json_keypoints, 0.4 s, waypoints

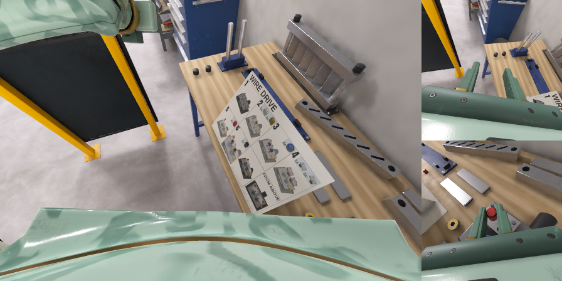R 91 -475 131, 78 -24 -57, -29 -96 1, 19. L 564 180 430, 82 0 -57, 0 -100 0, 46. Base. Camera 101 2 660, 50 2 -87, 3 -100 0
{"right": {"points": [-3.3, -445.4, 199.7, 96.2, -456.2, 130.7, 84.9, -493.3, 131.1]}, "left": {"points": [465.1, 179.5, 498.5, 563.6, 147.0, 429.8, 563.5, 212.7, 430.0]}, "base": [0.0, 0.0, 0.000]}

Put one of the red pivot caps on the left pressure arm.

{"right": {"points": [26.7, -454.7, 190.9, 123.1, -474.5, 121.5, 117.3, -493.6, 121.7]}, "left": {"points": [465.6, 179.5, 498.3, 564.0, 147.0, 429.6, 564.0, 212.6, 429.8]}}
